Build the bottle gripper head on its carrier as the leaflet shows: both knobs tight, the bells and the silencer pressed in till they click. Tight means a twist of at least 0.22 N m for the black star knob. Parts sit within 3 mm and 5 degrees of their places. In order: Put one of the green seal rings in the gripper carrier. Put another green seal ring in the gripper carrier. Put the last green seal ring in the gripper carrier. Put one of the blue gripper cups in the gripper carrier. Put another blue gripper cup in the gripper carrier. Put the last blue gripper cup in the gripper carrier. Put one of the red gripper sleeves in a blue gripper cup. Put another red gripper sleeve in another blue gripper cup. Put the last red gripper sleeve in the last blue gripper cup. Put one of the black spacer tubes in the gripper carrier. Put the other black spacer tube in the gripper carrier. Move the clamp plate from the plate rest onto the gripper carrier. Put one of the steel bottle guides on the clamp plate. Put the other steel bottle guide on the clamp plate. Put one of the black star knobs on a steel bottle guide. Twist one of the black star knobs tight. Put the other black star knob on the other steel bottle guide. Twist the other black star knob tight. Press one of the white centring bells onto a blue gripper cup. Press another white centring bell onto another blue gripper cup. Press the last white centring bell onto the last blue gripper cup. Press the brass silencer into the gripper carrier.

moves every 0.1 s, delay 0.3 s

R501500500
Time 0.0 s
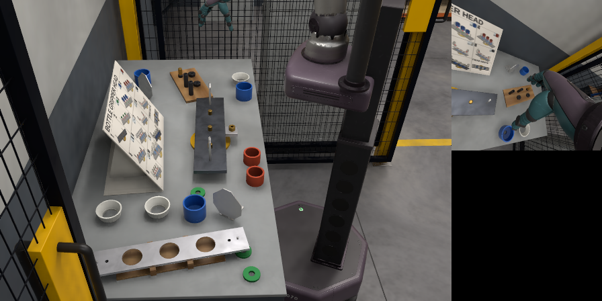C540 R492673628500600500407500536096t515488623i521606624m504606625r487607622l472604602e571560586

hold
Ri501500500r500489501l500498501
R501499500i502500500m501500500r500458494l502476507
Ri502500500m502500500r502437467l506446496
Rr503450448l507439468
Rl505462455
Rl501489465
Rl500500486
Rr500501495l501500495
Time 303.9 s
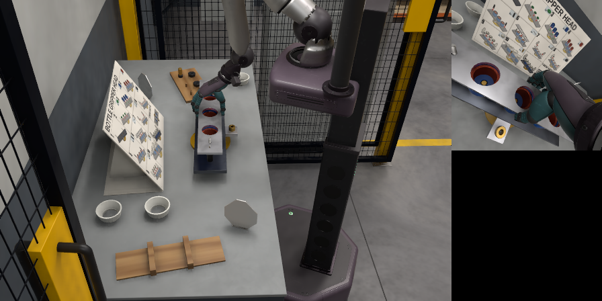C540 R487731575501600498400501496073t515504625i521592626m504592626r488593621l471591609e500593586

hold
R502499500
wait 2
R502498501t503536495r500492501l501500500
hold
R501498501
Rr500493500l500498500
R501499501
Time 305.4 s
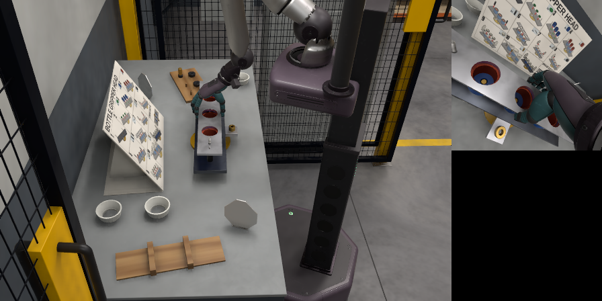C540 R487732575501600499400501496073t516504625i521592626m504592626r488592621l473591609e499594584

hold
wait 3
R502499501
R502500501499501500500
hold
R502500501
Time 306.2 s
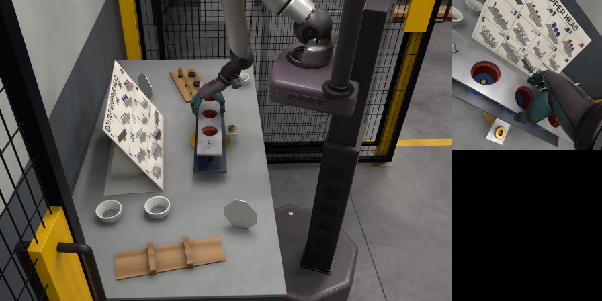C540 R487732575501600499400501496073t516504625i521592626m504592626r488592621l473589609e499595585

R502500501
R502501501t501536495i499478499m501491498l500501500
R502502500
R501502500
R501503500
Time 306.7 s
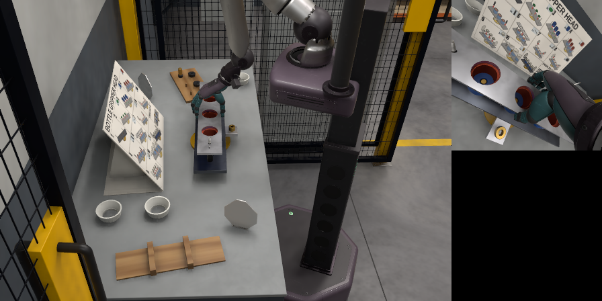C540 R487733575501600498400501496073t516504625i521592626m504592626r488592621l473589609e498595585

R501498500
hold
hold
R502498501
hold
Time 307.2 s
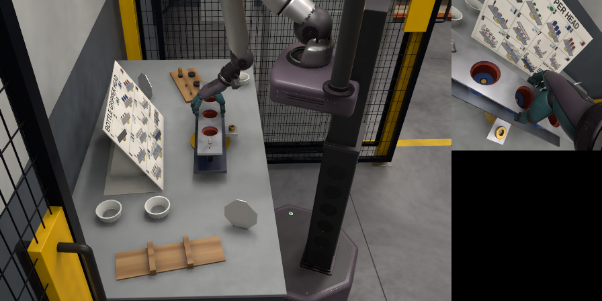C540 R487733575502600499400501496073t515504625i521591626m504591625r488592621l473590609e498595585

hold
Rt501535496i500481500m500493499l501500500
R501500501t500517500i500491501m500497500r500497500
Rt500499500i499500500m500501500r500501500l499500500
Rt500497500i500502500m500502500r500502500l499502499
Rt500496500i500504500m500504500r500504500l499504498
Rt500491500i500511499m500511500r500509500l499512495
R502500500t500487498i500512499m500514500r500512500l500512495
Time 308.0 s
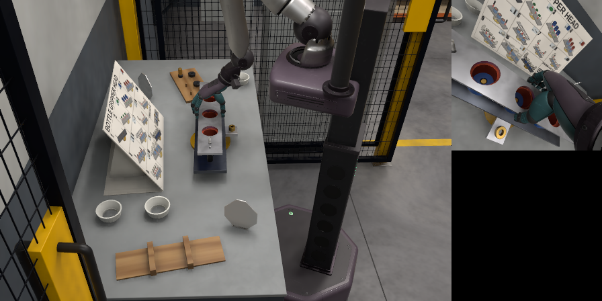C540 R487733575501600498400501496075t515502625i521592626m504592625r488593621l473590609e498595586

Rt500490498m500509500l500508496
R501500500500499500500l499506497
Rt500499500
hold
hold
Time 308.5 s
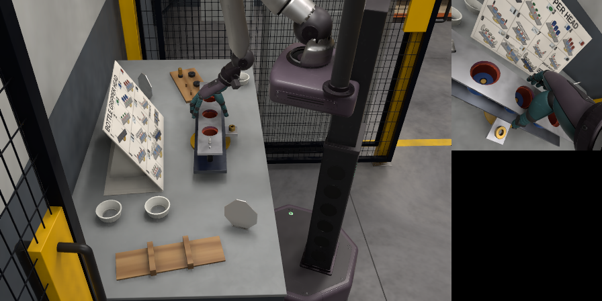C540 R487733575501600498400501497096t515489623i521606624m504606625r488606621l473600604e498596586

hold
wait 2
R502498500
R502496500
R502492501
R502487501
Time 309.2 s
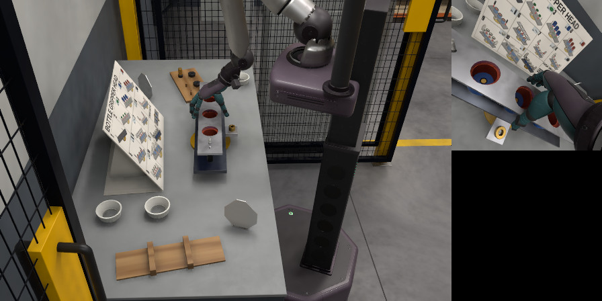C540 R487733575501600499400501496096t515488623i521605625m504606625r488606621l472604602e498596586

R502482501
R501478501
R500481500
R501488500
hold
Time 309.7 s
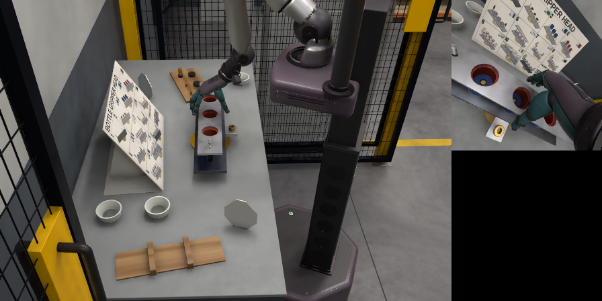C540 R488729575501600499400501496096t515488623i521605625m504606625r488606621l472604602e501591585

hold
hold
hold
R502494497t500509502i500493501m500493500r500492500l500495503
R503487493500498500500t500514502i500488501m500488500r500487500l500491505
R504477487500497501500t500514501m500488500r500487500l501491504
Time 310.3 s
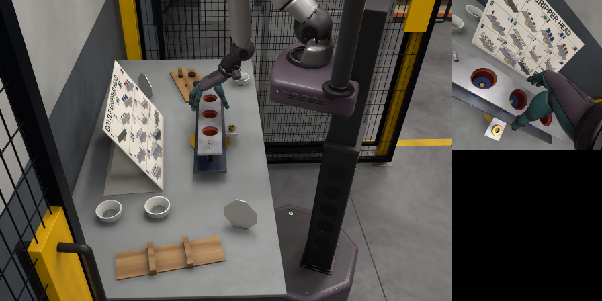C540 R487725575501600499400501496096t515488623i521605625m504606625r488606621l472604602e506586584

R506472480500495501500i500494499m500488500r500487500l501490504
R508470472500492501500i500493499m500488500r500487500l500492503
R510473464500489500500i500490500m500488500r500487500l500490502
R509481457500485500500t499502498i500490500m500490500r500495500
R509489451500482500500t499508499i500496500m500495500r500496500
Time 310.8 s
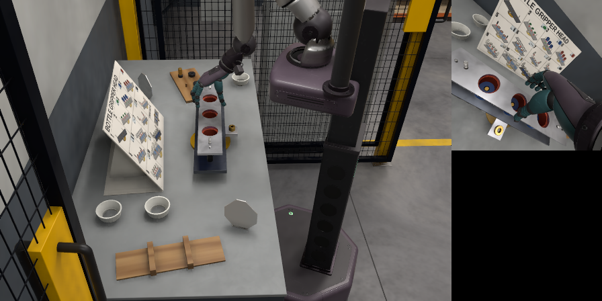C540 R488717570500600499400500492072t515504627i521591626m504590625r488589621l473592608e512580581

R510494448500481500500t500511500i500496500m500497500l500497500
R512496446500480500500t500503500m500498499l500497500
R512496445500480500500t501513499i500489499m500495499
R511496445500480500500t500505500i500497500m500498500
R509495445499481501500t501518497i500492498m500496499
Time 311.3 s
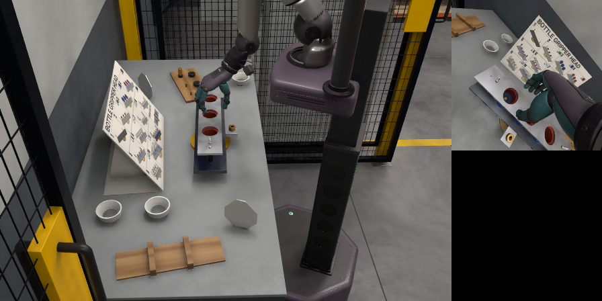C540 R492711551501600499405500469052t515513624i521580626m504579625r488578621l473582609e520572570

R509495444499480501500t500497500i500504500m500502500
R509497445499481500500
R510499445500481500500m500503501
R513503446500481500500
R515507447499482500500
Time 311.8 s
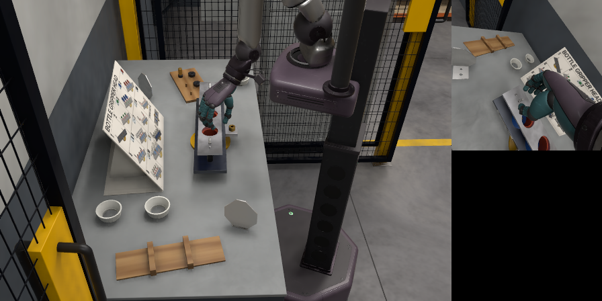C540 R496709527500600500418500443038t516522624i521574625m504576624r488578621l473581609e521571560

R516510448499482500500
R517511449499483500500
R517511448499483500500
R517511447499483500500
R516511447500483500500
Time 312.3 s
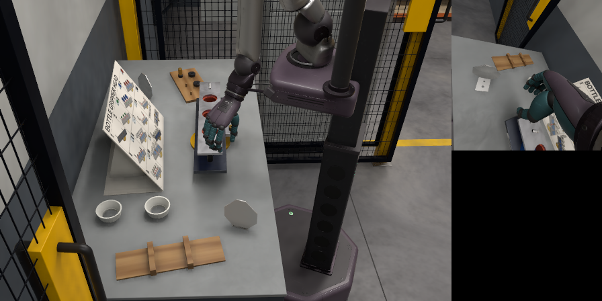C540 R501712504501600500436500423046t515516624i521577625m504578625r488578621l473581609e519574549

R515512449500483501500
R515514451500484501500
R514517456499485500500
R511523468499489500500
R508527482
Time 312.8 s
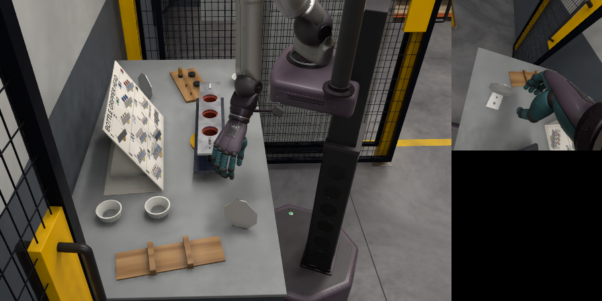C540 R508717482500600500458500409046t515516624i521577625m504578625r488578621l473581609e516581535

R505528494
R503523499
R502515501
hold
hold
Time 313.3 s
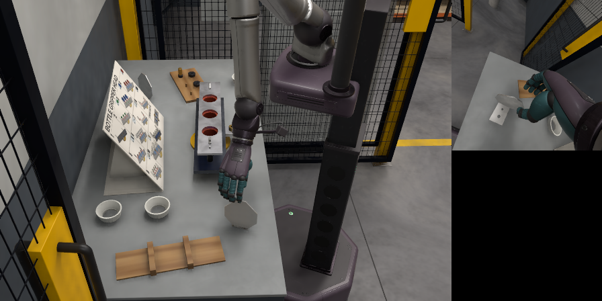C540 R512727471501600500469500405046t515516624i521577625m504578625r488578621l473581609e511591525

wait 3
R500499501
hold
hold
R500502501t500505500i500495500m500495500r500496500l500496500
R501506500500499500500
R501510499501499500500t500505500i500495500m500495500r500496500
R502514498t500504500i500496500m500496500r500496500l499496500
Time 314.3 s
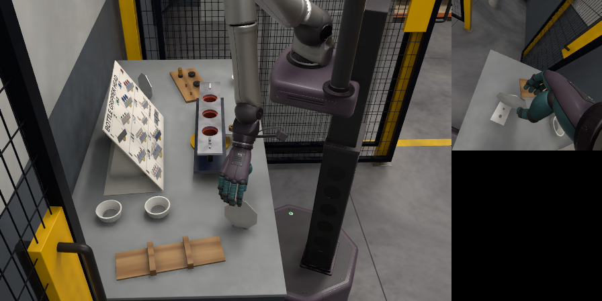C540 R512730471501600499469499405046t515516624i521577625m504577625r488578621l473580609e509595523

R502517498t500503500i500498500m500499500r500496500l499496500
R502519499t501515497i500492499m500496499
R502519500t500504500i500497500m500498500l500498500
R502518501t501512497i499493498m500495499
R501514500t499493502i500504501m500501501
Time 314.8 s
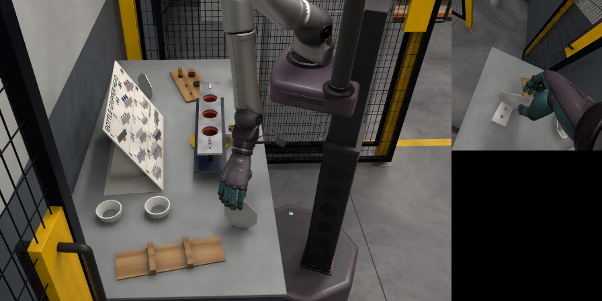C540 R512736470501600500470500405032t516524624i521570625m504571625r488571621l472574609e507599520

R501511500
Rt499491502
Ri500501500m500501500
hold
hold
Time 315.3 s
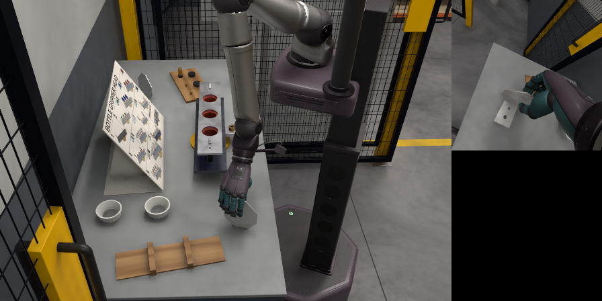C540 R512742470501600500470500405029t515526624i521569626m504569626r488570621l472572609e505605517

hold
Rt500506500i500495500m500495500r500496500l500495500
hold
Rt500506500i500494500m500494500r500496500l500495500
Rt500505500i500494500m500494500r500496500l500494500
Rt500505500i500494500m500494500r500496500l500494500
Rt500505500i500494500m500494500r500496500l500494500
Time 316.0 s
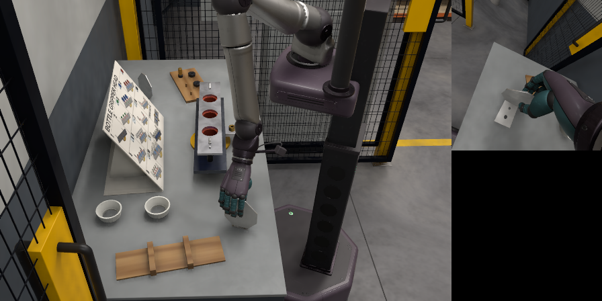C540 R512743470501600500470500405022t515529625i521565626m504566626r488567621l472568609e505606517

Rt500505500i500494500m500494500r500496500l500494500
Rt500505500i500494500m500494500r500496500l500494500
Rt500505500i500494500m500494500r500496500l500494500
Rt500506500i500495500m500495500r500496500l500495500
Rt500506498i500497498m500499499r500489500l500494500
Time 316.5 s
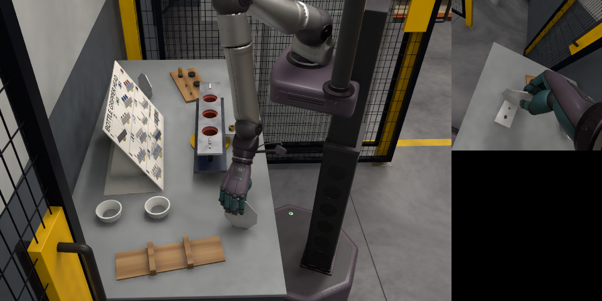C540 R512743470501600500470500405005t515536625i521556626m504556626r488561621l472559610e505606517

Rt501514494i499493496m500497497
Rt502522490i499489494m500495496
Rt503523490i499488495m500494497
Rt502522491i499486495l500499500
Rt502521491r500497499
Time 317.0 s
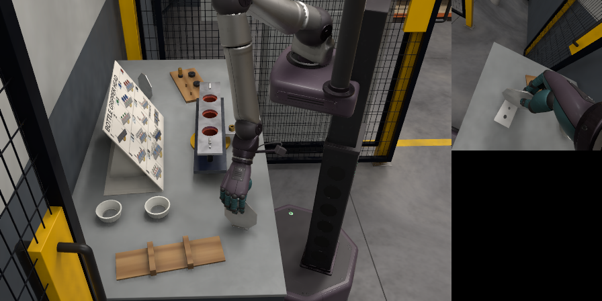C540 R512743470501600500470500405000t515539624i521553625m504553625r488551622l472551610e505606517

hold
Ri498486494
hold
hold
R500495501
R500489500
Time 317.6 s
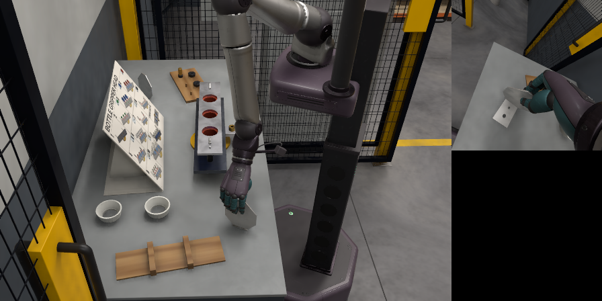C540 R512743470501600500470500405000t516540624i521553626m504552625r487550622l472549610e505606517

R500480500
R501473500
R501466502
R500461504500499500500
R499459508500498500500t501521491m501496498r501497499
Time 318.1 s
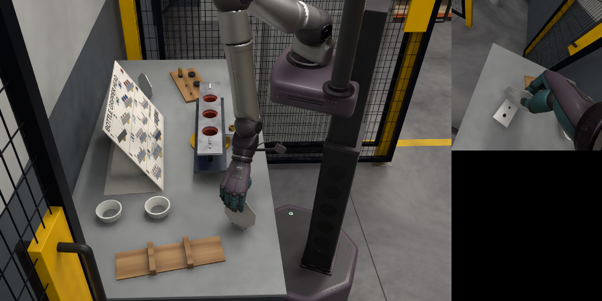C540 R512740470501600500470500405000t515540624i519553626m504552625r487549622l472549610e506604518

R498459512500497500500
R496460515500497500500
R494461518500496500500
R492461518500496500500
R491462519500496500500
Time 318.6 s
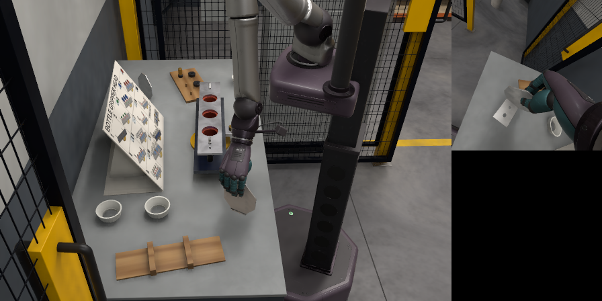C540 R511725472500600500471500404000t515540624i519553626m504552625r488548622l472549610e511590527

R491465520500495500500
R491469522500494500500
R490473525500493500500
R489477528500492499500
R488481532500491499500
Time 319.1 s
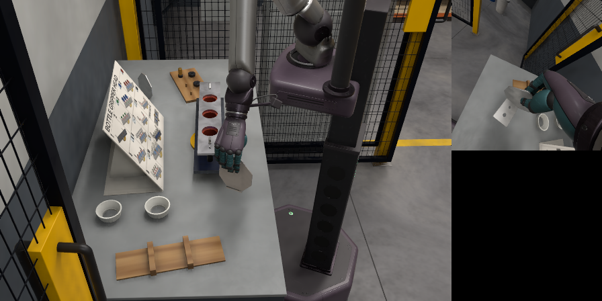C540 R508709479500600500477500403000t515540624i519553626m505551625r488548622l472549610e514578546

R486485535500490499500t500521491m500497499
R485488538499490500500
R483490539499490500500
R483490540500489500500
R484491540500489499500
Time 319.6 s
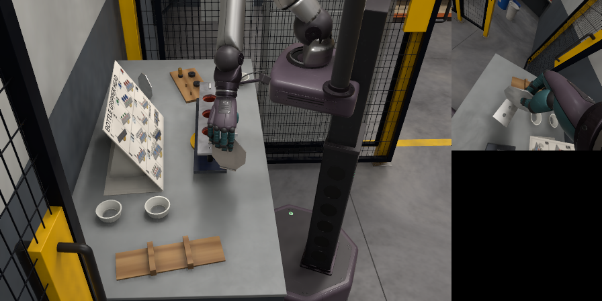C540 R503700491501600500489500401000t515540624i519553626m504552625r488548622l472549610e509580575

R484491538500489499500
R483492537500489499500
R484496536500491500500
R486502535500493500500
R489508530
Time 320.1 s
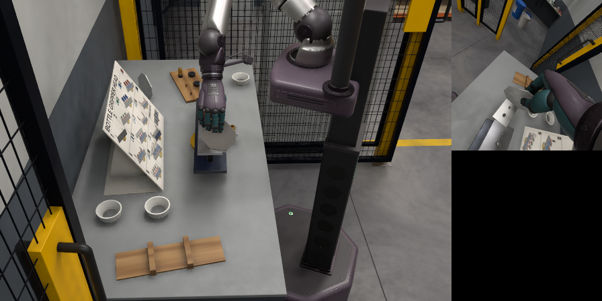C540 R495696508501600500505499400000t515540624i519553626m504552625r488548622l472549610e508596606

R492512523
R496514513
R498512505
R500507501
hold
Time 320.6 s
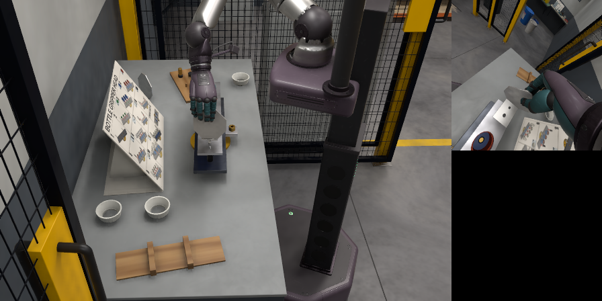C540 R489698521501600499514499401000t515540624i519553626m504552625r488548622l472549610e512607621

Rt499521491i501485493r500497498
hold
hold
R502500499500498500500t499521491i498488495m500498499r501496498
R503501499500496500500
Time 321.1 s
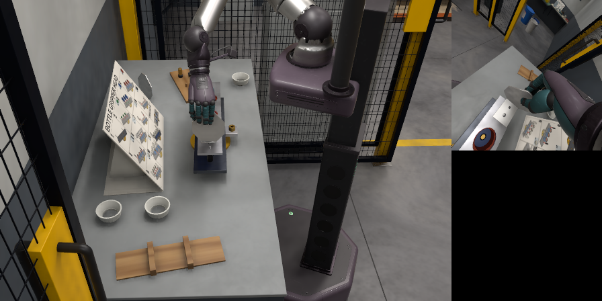C540 R488701522502600500514499401000t515540624i520553626m504552625r488548622l472549610e511609621

R503502499500495500500
R503502499500495500500
R503502499
R503502500
hold
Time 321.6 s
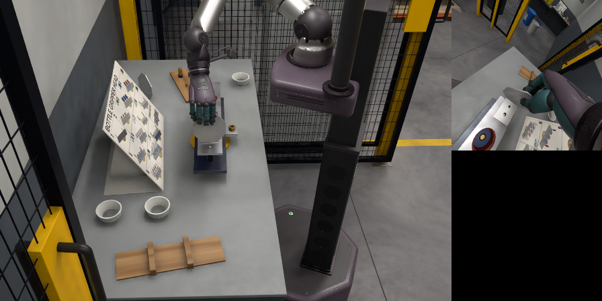C540 R489702522502600500518499402000t516540624i523553626m504552625r487549622l472549610e510610621

hold
hold
hold
hold
Rr502495497
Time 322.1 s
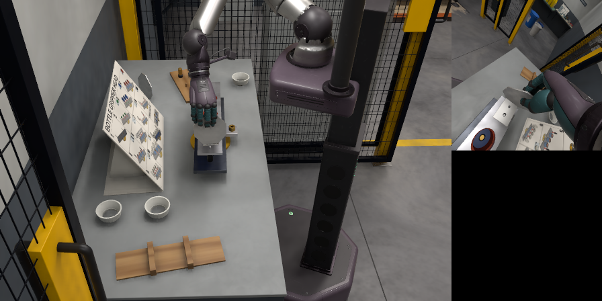C540 R489703522502600500520499402000t516540624i523553626m504552625r487549622l472549610e509611621

R500499501500502500500
R499499502500503500500
Rr500497498
R501500501
R501501500
R501501500
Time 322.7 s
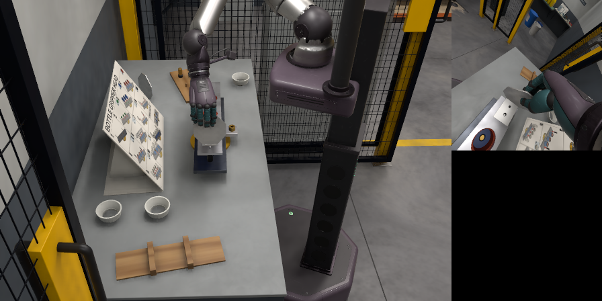C540 R489703522502600500519499402000t516540624i523553626m504552625r488549621l472549610e509611621

R501501500
R501501500
R501502500
R501502500
R501503500i497487494r501496498
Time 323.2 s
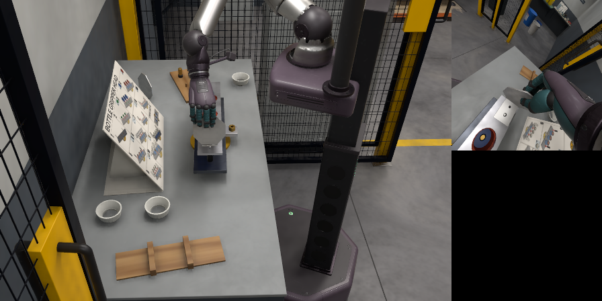C540 R488704522502600500518499402000t516540624i523553626m504552625r487549621l472549610e509611621

R501504500
R501504501e498505501
R501503501
hold
hold
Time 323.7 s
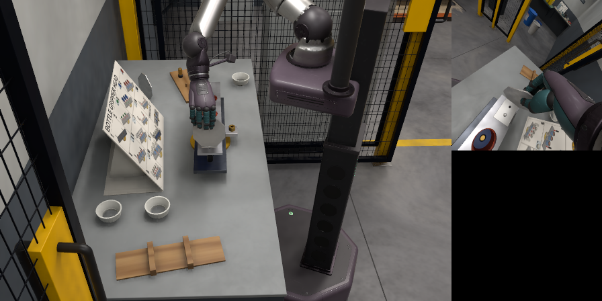C540 R488706522502600500518499402000t515540624i521553625m504552625r487549621l472549610e508612621

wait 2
R502500501
R503501501
R503502501
R502501500
R501501500
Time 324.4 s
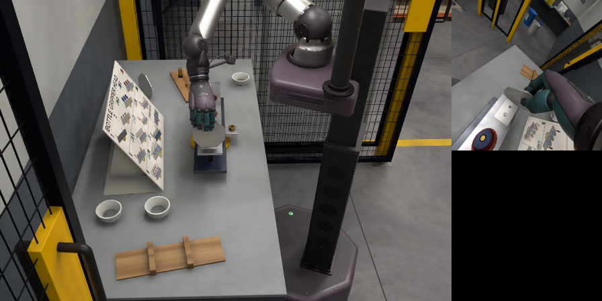C540 R488707522502600500518499402000t515540624i520553625m504552625r487549621l472549610e508613621

R501502499
R501502500
R501501500
R500501501
R501501501
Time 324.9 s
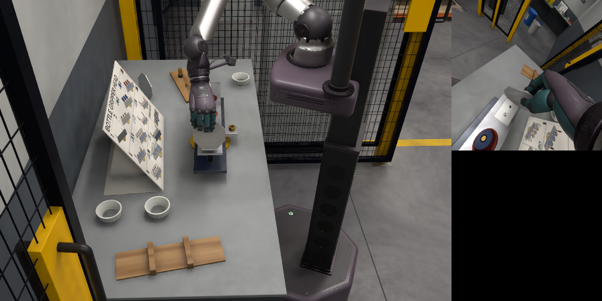C540 R489708522502600500518499402000t515540624i520553625m504552625r487549621l472549610e507614621

R501501501
R502501501
R502501500
R502501500
R502501500i500485494
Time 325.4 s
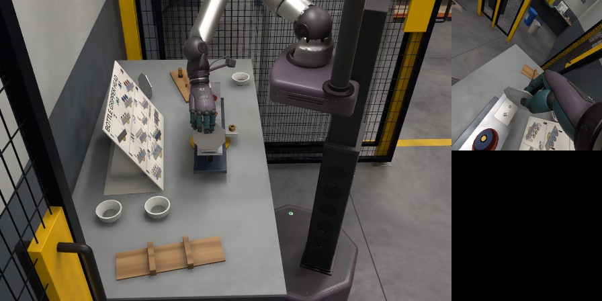C540 R488710522502600500518499402000t515540624i520553625m504552625r487549621l472549610e507615621

R501502501
hold
R501498501
R502498502
hold
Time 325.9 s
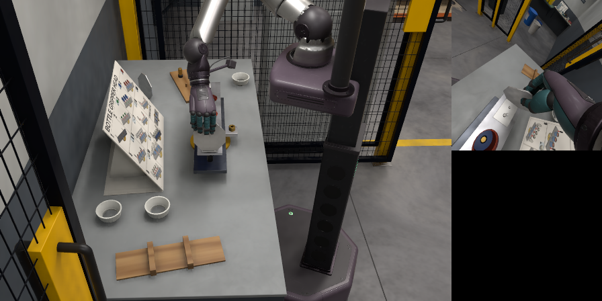C540 R489710522502600499518499402000t515540624i522553626m504552625r487549621l472549610e507615620

hold
R501499501
hold
R501500501t499517493i498488495r501497499
Rt499507497i499495498m500499499r500499499
Rt500499500i500501500m500501500r500501500l500501500
Rt500497500i500503500m500503500r500503500l500503500
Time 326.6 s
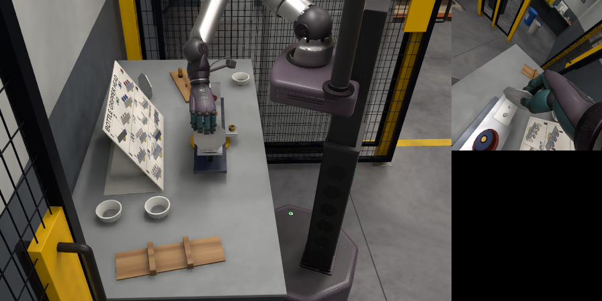C540 R489710522502600499518499402000t516540624i523553626m504552625r488549621l472549610e507615620

Rt500496500i500504500m500505500r500504500l500505500
Rt500486500i501513500m500515500r499514500l499518500
Rt500482500i500519499m500517500r500525500l499521500
Ri498519498m500514500r501519500
Ri498509499m500509500r501512500l501510500
Ri498501500r500503500l501507499
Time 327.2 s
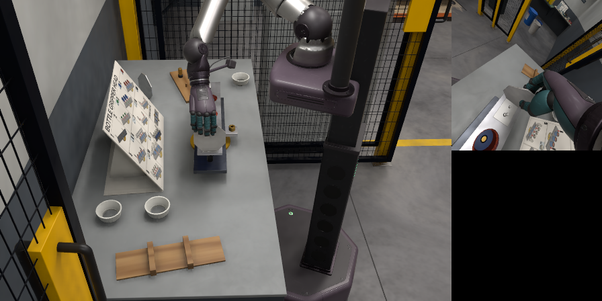C540 R489710522502600500518499402018t516530624i523564626m504563625r487560621l472561610e507615620

Rm500502500
hold
hold
R501498501
R501497501
